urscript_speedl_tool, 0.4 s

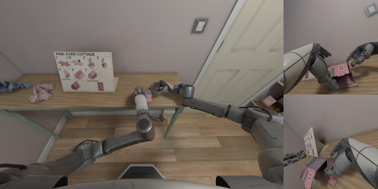R 76 525 498, -91 34 -26, -29 -7 95, 27, tips 14 20 134, 16 80 135, 7 47 80, -11 44 71. L 11 499 414, 5 66 75, 30 71 -64, 103, tips 9 9 133, 24 -108 136, 7 -113 135, -11 -114 131. Base. Head 0 49. Camera 607, 0 75 66, 100 0 0

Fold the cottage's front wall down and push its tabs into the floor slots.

speedl(in_tool([0.060, 0.009, -0.037, 0.09, -0.01, 0.43]), a=5) # right
rq_move(187) # right
set_thumb([0.000, 0.000, 0.000]) # right
set_index([0.000, 0.003, 0.000]) # right
set_middle([0.000, 0.000, 0.000]) # right
set_ring([0.000, 0.000, 0.000]) # right
speedl(in_tool([-0.006, 0.005, 0.003, 0.03, 0.00, -0.01]), a=5) # left
rq_move(0) # left
set_thumb([-0.003, 0.003, 0.000]) # left
set_index([0.000, 0.000, 0.000]) # left
set_middle([0.000, 0.000, 0.000]) # left
set_ring([0.000, 0.000, 0.000]) # left
set_base([0.000, 0.000, 0.000])
set_head([0.00, 0.00])
